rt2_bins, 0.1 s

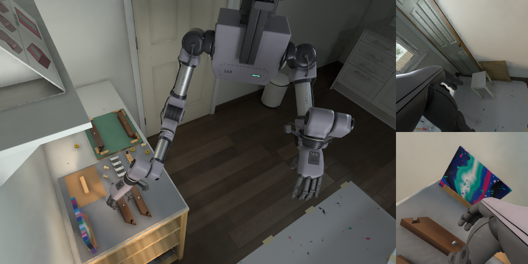R 535 -447 62, 2 -3 -100, 65 -76 3, 52, tips 15 14 124, 24 81 125, 5 81 126, -11 40 66, -27 38 59. L 520 209 436, 0 0 -100, -100 0 0, 96, tips 15 12 123, 26 -105 124, 5 -106 125, -16 -106 122, -40 -102 103. Base. Camera 1019 -109 1142, -68 -4 -73, -14 99 8

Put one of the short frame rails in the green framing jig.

0 128 129 124 128 128 128 118 128 128 128 128 128 128 128 128 128 128 128 128 128 128 128 128 128 128 128 128 128 0 128 128 128 128 128 128 128 128 128 128 128 128 128 128 128 128 128 128
